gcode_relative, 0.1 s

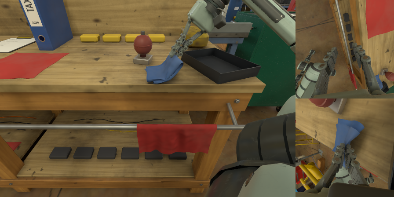R 427 -491 939, 39 41 -83, -58 -59 -56, 3. L 651 103 1047, 25 -24 -94, 66 -67 34, 44. Camera 130 -62 1107, 58 -58 -58, -70 -71 0

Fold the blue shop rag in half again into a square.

T1 G91 G1 X7.7 Y9.1 Z13.1 A-1.9 B1.9 C-0.2 S0.0
